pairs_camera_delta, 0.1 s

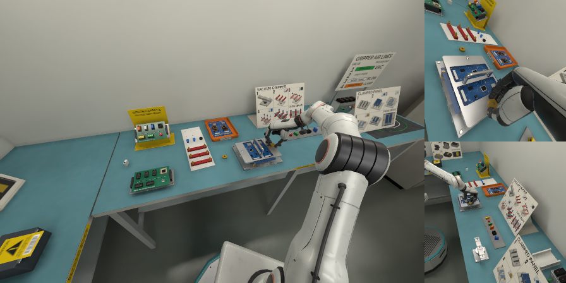R 372 12 869, 0 75 66, -75 -44 49, 20, tips 20 44 176, 34 85 179, 9 86 178, -14 59 80, -31 59 72. Base. Head 18 42. Camera 667, 0 -74 -67

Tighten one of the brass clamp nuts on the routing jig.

position x=+0 y=+0 z=+0 rotation rx=+0.9 ry=+15.4 rz=+13.3 grip=-15 thumb thumb_x=+2 thumb_y=+16 thumb_z=-4 index index_x=-1 index_y=-8 index_z=-3 middle middle_x=+0 middle_y=-7 middle_z=-3 ring ring_x=+0 ring_y=+1 ring_z=+0 little little_x=+0 little_y=+0 little_z=+0 | base forward=+0 left=+0 turn_left=+0.0
